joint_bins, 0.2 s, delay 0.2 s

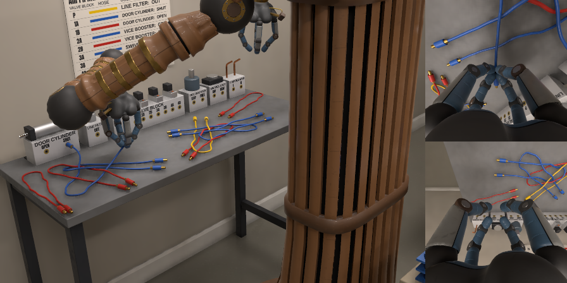R joints 70 61 -71 125 70 -115 -1, 570 -367 275, 11 1 -99, 70 71 8, 33, tips 0 -26 178, 26 0 179, 0 26 179, -26 0 179. L joints 61 62 -98 111 61 -90 -54, 604 246 64, 3 -5 -100, 28 96 -4, 2, tips 0 11 179, 13 -2 179, 2 -10 174, -11 2 174. Torso joints 384. Base. Camera -836 1109 766, 69 -60 -40, -67 -74 -4

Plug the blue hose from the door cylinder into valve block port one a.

128 128 128 128 128 128 128 43 128 128 128 128 128 128 128 128 128 128 128 128 126 117 132 132 114 129 163 0 128 124 124 122 128 122 127 134 123 134 128 123 128 128 128 128
